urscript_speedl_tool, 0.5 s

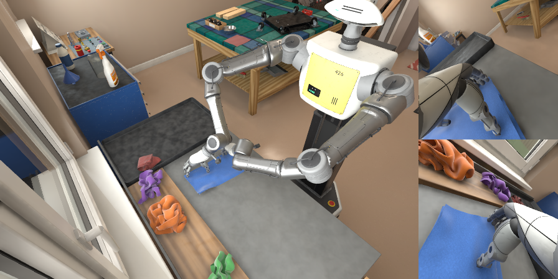R -133 1044 772, -2 100 -1, -99 -2 -11, 92, tips 10 -2 134, 25 107 136, 6 105 135, -11 103 131. L 59 1045 858, -1 100 2, 51 2 -86, 104, tips 8 12 132, 25 -108 135, 7 -108 135, -12 -108 131. Base. Camera 1061, -5 72 70, 100 7 0

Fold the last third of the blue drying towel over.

speedl(in_tool([0.000, 0.000, 0.000, 0.00, 0.00, 0.00]), a=5) # right
rq_move(58) # right
set_thumb([0.000, -0.006, -0.001]) # right
set_index([0.000, -0.001, 0.000]) # right
set_middle([0.000, -0.004, 0.001]) # right
set_ring([0.000, -0.002, 0.000]) # right
speedl(in_tool([0.001, 0.000, 0.000, 0.00, 0.00, 0.00]), a=5) # left
rq_move(51) # left
set_thumb([0.001, -0.029, 0.006]) # left
set_index([0.000, 0.015, 0.000]) # left
set_middle([0.000, 0.007, 0.000]) # left
set_ring([0.000, 0.014, 0.000]) # left
set_base([0.000, 0.000, 0.000])
